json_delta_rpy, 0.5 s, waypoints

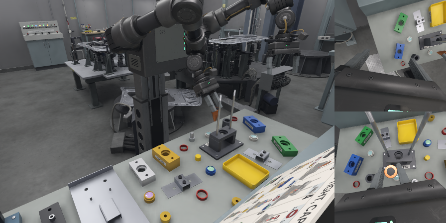R 464 -47 155, 61 7 -79, 11 -99 0, 35. L 573 243 281, 22 -13 -97, -50 -87 0, 110. Base. Camera 953 -681 528, -71 54 -45, 61 79 -2

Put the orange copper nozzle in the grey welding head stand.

{"right": {"position": {"x": 48.2, "y": -27.6, "z": -3.2}, "rotation": {"roll": 0.3, "pitch": 0.2, "yaw": -8.2}, "grip": 0.23}, "left": {"position": {"x": 0.3, "y": -0.6, "z": -0.1}}}
